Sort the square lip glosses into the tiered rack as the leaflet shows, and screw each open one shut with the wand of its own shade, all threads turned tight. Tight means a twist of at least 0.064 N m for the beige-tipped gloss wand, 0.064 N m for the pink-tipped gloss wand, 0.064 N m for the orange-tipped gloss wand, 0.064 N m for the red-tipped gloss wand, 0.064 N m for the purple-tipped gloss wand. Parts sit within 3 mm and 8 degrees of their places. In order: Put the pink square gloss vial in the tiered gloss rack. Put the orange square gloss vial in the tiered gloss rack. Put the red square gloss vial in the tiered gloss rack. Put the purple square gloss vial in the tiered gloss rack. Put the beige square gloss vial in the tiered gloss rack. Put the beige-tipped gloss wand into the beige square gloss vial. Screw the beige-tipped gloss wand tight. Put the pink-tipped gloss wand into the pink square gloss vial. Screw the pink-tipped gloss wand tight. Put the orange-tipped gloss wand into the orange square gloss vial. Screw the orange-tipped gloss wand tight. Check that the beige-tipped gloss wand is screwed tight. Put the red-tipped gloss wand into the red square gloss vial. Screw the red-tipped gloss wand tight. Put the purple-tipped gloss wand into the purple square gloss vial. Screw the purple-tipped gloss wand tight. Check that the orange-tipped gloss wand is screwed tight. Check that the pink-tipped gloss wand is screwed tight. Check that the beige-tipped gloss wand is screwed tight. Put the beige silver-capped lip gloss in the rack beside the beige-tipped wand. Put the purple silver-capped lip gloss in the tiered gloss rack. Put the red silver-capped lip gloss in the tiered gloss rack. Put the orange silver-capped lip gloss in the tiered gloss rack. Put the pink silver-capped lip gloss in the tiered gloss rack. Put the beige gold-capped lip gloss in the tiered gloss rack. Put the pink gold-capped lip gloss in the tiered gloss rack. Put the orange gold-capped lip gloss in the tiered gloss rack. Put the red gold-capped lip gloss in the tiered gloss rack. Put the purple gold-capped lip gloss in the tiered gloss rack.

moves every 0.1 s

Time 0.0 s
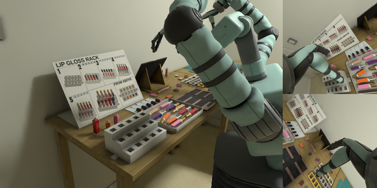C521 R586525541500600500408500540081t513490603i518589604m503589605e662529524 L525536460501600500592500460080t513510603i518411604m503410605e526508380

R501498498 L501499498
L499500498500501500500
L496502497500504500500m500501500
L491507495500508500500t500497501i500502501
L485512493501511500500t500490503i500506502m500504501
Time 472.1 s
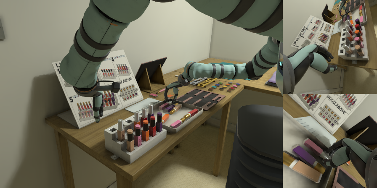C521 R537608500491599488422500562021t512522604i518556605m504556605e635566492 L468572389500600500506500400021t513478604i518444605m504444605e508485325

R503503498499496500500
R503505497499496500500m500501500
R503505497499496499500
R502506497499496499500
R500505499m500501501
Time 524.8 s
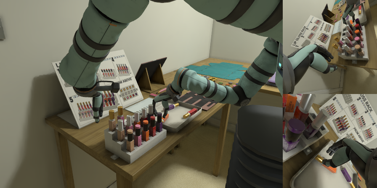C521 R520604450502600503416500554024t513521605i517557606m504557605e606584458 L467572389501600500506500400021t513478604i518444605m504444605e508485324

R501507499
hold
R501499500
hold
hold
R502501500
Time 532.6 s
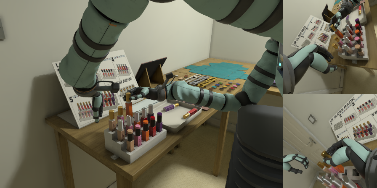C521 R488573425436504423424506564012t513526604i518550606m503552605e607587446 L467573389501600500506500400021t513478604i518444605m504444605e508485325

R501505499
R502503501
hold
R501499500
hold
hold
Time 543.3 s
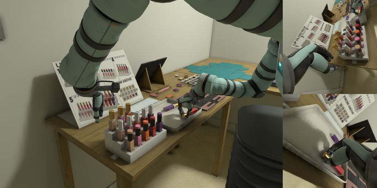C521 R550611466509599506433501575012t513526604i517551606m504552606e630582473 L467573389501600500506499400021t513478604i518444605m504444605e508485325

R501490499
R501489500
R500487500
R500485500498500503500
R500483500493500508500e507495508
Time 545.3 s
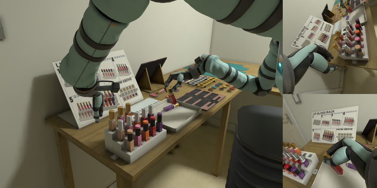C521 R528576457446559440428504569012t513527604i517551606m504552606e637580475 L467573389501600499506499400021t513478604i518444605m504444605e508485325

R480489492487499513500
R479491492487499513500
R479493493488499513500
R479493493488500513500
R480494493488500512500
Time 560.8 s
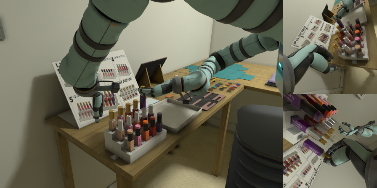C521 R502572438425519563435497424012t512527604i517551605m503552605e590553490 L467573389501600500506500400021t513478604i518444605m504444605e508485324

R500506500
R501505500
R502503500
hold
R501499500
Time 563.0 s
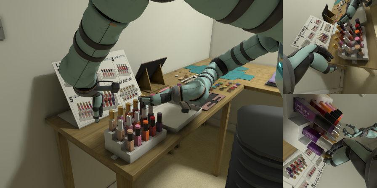C521 R502580438427520566432496427012t512527604i517551605m503552605e592559486 L467573389501600500506500400021t513478604i518444605m504444605e508485324

hold
hold
hold
Rt501509498i500493498m500497499
Rt501500500i500499500m500499500
Rt500499500i500501500m500501500
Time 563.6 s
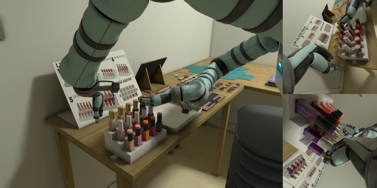C521 R502581438427520566432496426014t512525605i517552606m503552605e592559486 L467573389501600500506500400021t513478604i518444605m504444605e508485324

Rt500499500i500502500m500502500
Rt500499500i500502500m500503500
Rt500498500i500503500m500503500
Rt500496499i500505499m500504500
hold
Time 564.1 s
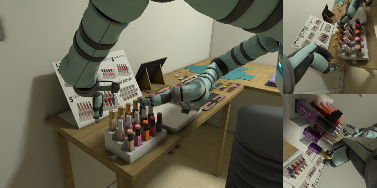C521 R502580438427520566432496426022t512522604i517556605m503557605e592559486 L467573389501600500506500400021t513478604i518444605m504444605e508485324

Rt501498500m501502500
hold
hold
hold
R501497499i501500501 L501498500t500501500i500499500m500498500
R501494499 L500497499t500503500i500497500m500497500e499504497
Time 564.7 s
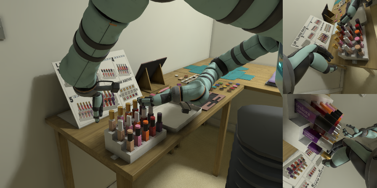C521 R502580438427520566432496426025t513520605i518559605m504558605e592559486 L467572389501600500506500400022t513478604i518443605m504443605e508485324

R501489499 L500495498t500504500i500496500m500496500
R502486499 L499493497t500503500i500498500m500498500
R503484499e496493504 L499491497t500507500i500493500m500493500
R505482501 L498489496t500503500i500498500m500497500
R512483507 L497487495t500507500i500493500m500493500e501501493
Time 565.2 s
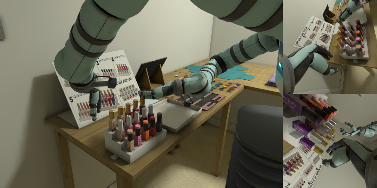C521 R504572438427520566432496426025t513520605i518558606m504558605e591556488 L466568388501600500506500400035t513484604i518437605m504437606e508484322

R520484512t500498500i500502500m500502501e513493515 L497485495t500502500i500498500m500498500
R524485516t500492500i500508500m500508501 L497485494t500507500i499493500m500494500e501499494
R526485518t500498500i500502500m500502500 L497484495t500502500i499498500m500499500
R528487518t500495500i500505500m500505500 L497488495t500507500i500494500m500494500
R527487519t500499500i500500499m500501500 L497489496t500502500i500499500m500498500
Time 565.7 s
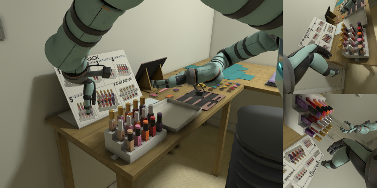C521 R517565447427521565433496426036t512515605i518564606m504563605e602552498 L463561385501600500506500400049t512491604i518430605m504430606e510482318

R525487518t500493500i500506500m500507500e524483517 L498491497t500507500i500494500m500493500
R523488516t500499500i500501500m500501500 L499492497t500502500i500498500m500498500e500501497
R517491511t500494500i500506500m500505500 L500494498t500507500i500493500m500494500
R511495506t500490500i500509500m500509500 L500497498t500510500i500490500m500490500
R506497503t500485500i500515500m500515500 L500497499t501515499i500488500m500485500
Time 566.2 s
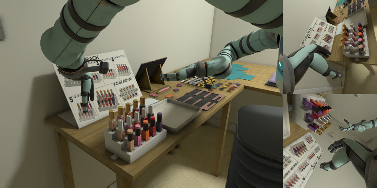C521 R527561454427520565433496426054t512506605i518573606m504573606e613544504 L463559384501600500506499400069t512502605i518419606m504420606e510482317

Rt500483499i500517499m500517499 Li500491499m500488499
R500498500t501486498i500513498m500514499 Li500494499
hold
Rt500496499m500504500 Lt500501500m500499500
hold
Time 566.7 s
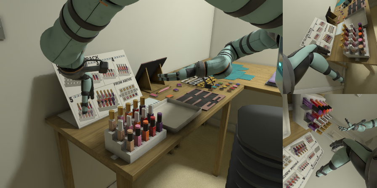C521 R526561454427520566432496426081t513490603i518588604m503589605e613544505 L462559384501600500506499400080t513511603i518412605m503410605e510482317

hold
hold
hold
hold
hold
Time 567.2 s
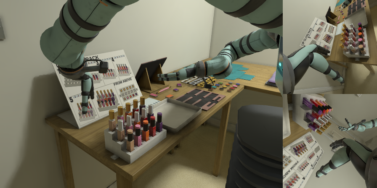C521 R526561454427520566432496426081t512489603i518589604m503590605e613544505 L462559384501600500506499400080t513511603i518412605m503410605e510482317

done
